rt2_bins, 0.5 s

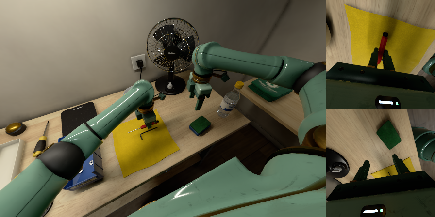R 401 -322 152, -1 0 -100, -97 26 0, 65. L 441 -108 53, 0 0 -100, -100 0 0, 15. Base. Head -25 50. Camera 114 -33 559, 58 -27 -77, -42 -91 0

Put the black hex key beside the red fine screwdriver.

0 128 128 128 128 128 128 104 130 128 121 128 128 128 233 128 128 128 128 128
